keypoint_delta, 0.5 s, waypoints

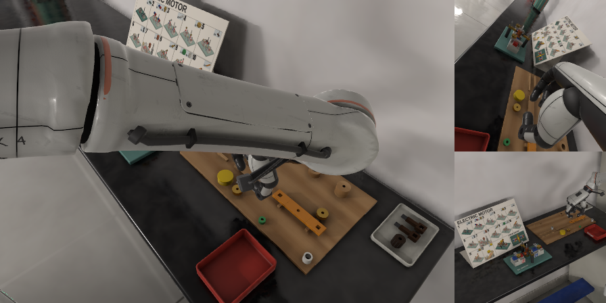R 38 494 391, -4 100 7, -45 -8 89, 14, tips 24 42 154, 25 92 156, 9 62 105, -14 57 93, -30 56 85. Base. Camera 606, -1 73 69, 100 1 0

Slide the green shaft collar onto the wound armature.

R535556462503500494500500503t500500500i500500500m500500500r500500500l500500500 B500500500
